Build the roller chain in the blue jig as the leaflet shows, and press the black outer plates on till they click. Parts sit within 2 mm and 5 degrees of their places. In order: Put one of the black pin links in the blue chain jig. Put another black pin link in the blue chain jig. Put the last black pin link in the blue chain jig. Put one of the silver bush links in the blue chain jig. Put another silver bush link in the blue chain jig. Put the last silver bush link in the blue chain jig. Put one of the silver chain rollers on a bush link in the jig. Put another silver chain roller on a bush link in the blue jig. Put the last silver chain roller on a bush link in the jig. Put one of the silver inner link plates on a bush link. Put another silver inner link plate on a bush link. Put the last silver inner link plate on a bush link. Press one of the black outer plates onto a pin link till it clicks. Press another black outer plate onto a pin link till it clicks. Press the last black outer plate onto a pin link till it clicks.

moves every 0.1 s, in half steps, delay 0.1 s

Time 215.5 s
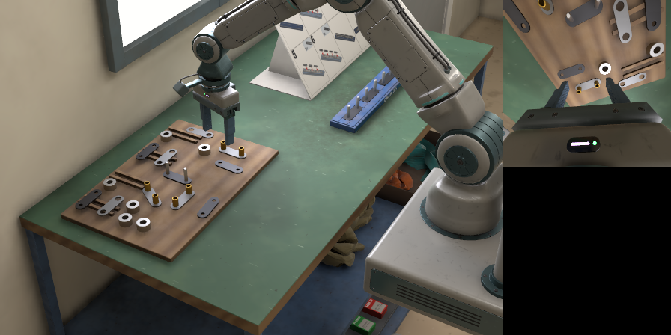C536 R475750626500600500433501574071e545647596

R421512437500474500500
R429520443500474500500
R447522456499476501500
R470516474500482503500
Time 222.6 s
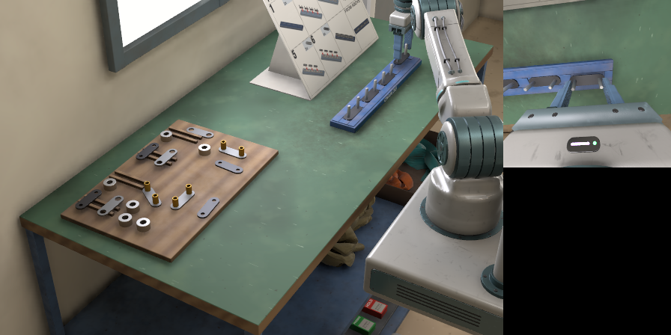C536 R600756738500600500554500584058e599688650

hold
R503506500492498497500
R501510499486498494500
R500514497
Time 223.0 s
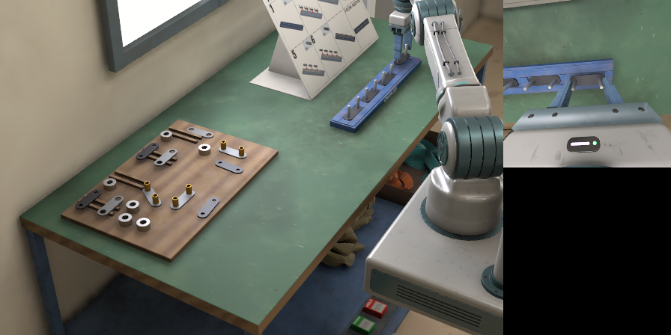C536 R601757738502600495554503584058e600700653

R499508496
R499502496
hold
R497502503e504536504
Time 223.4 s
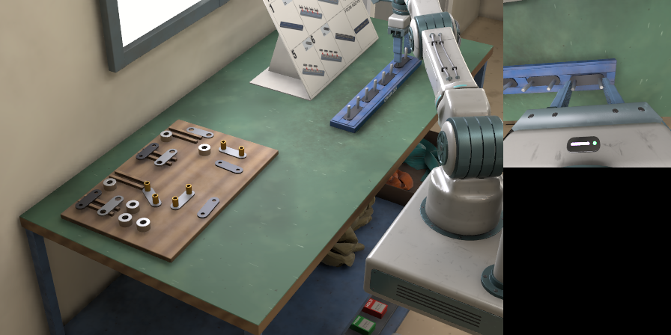C536 R601759738502600494554504584058e600701653

Re507558504
hold
hold
hold
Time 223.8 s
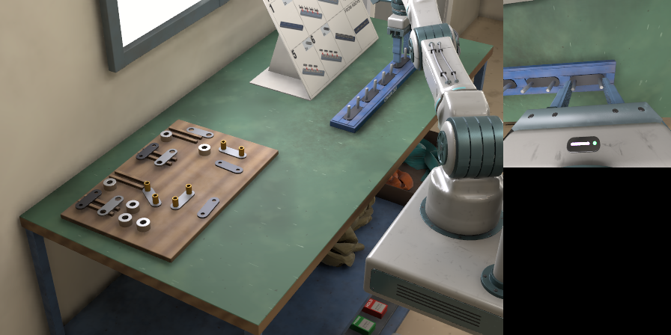C536 R601758738502600494554504584058e601709654

hold
R500498500e499482499
R501494499e494460497
R501488499e494464497
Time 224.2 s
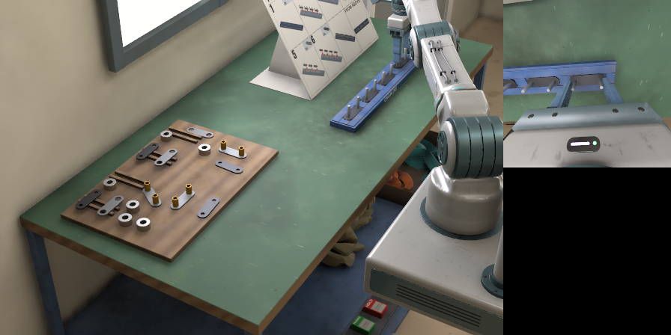C536 R601758738502600494554504584058e601707654

R501486499
R500488500
R501492499
hold
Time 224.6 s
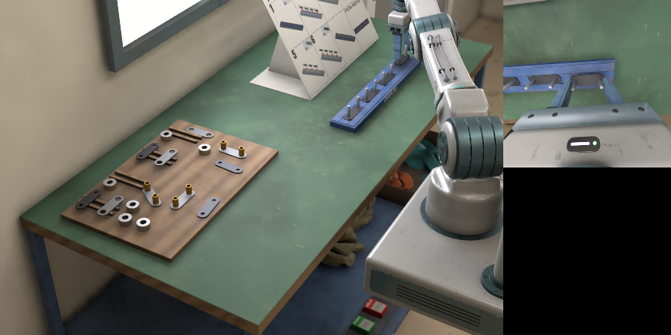C536 R601756737502600494554504584058e600703653

hold
hold
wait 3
R500500500501500501500
R501500501504500502500
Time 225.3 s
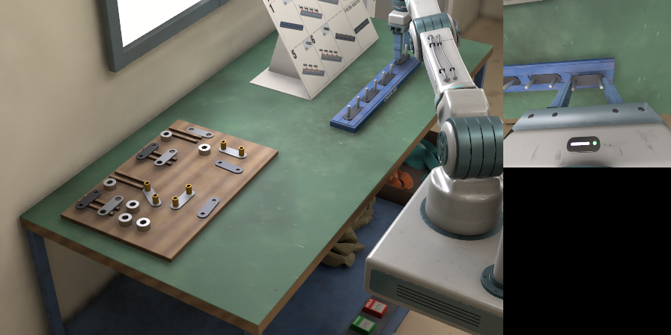C536 R601756738502600494554504584058e600701653

R503500500507500504500
R503502500508502506500
R503502500507502504500
R501500501506500503500
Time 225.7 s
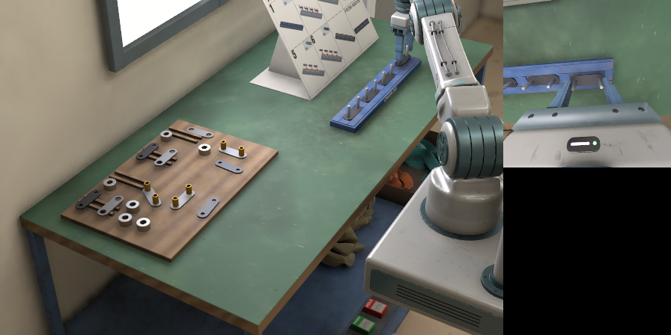C536 R601757738499600499554502584058e599691651

hold
hold
hold
R500504500510500504500e510460488
